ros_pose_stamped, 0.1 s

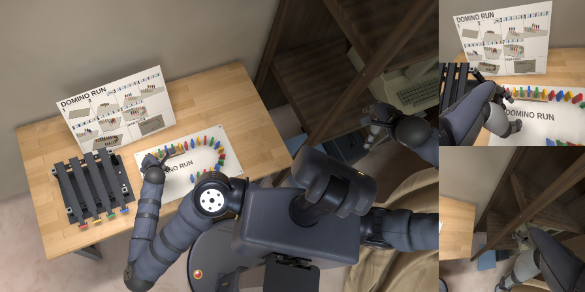R 350 -176 586, 0 0 -100, 100 0 0, 96, tips 15 -12 123, 21 106 124, 4 106 125, -13 107 122, -28 104 102. L 257 434 142, 26 -36 -89, -49 -85 20, 24, tips 15 -20 124, 15 -74 125, 6 -43 74, -10 -40 66, -21 -39 60. Base. Camera -185 245 1470, 39 -1 -92, 19 -98 9
right_pose: {position: {x: 0.3499, y: -0.1755, z: 0.5861}, orientation: {x: -0.707, y: -0.707, z: 0.000, w: 0.000}}
right_gripper: {position: 0.0960}
right_thumb: {thumb_x: 0.0150, thumb_y: -0.0121, thumb_z: 0.1231}
right_index: {index_x: 0.0211, index_y: 0.1057, index_z: 0.1242}
right_middle: {middle_x: 0.0039, middle_y: 0.1063, middle_z: 0.1253}
right_ring: {ring_x: -0.0125, ring_y: 0.1067, ring_z: 0.1216}
right_little: {little_x: -0.0282, little_y: 0.1044, little_z: 0.1022}
left_pose: {position: {x: 0.2572, y: 0.4335, z: 0.1417}, orientation: {x: 0.945, y: -0.231, z: 0.175, w: 0.149}}
left_gripper: {position: 0.0239}
left_thumb: {thumb_x: 0.0154, thumb_y: -0.0197, thumb_z: 0.1242}
left_index: {index_x: 0.0153, index_y: -0.0739, index_z: 0.1255}
left_middle: {middle_x: 0.0060, middle_y: -0.0433, middle_z: 0.0741}
left_ring: {ring_x: -0.0099, ring_y: -0.0404, ring_z: 0.0660}
left_little: {little_x: -0.0214, little_y: -0.0386, little_z: 0.0598}
base: {forward: 0.0000, left: 0.0000, turn_left: 0.000}

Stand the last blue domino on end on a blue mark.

finished: true
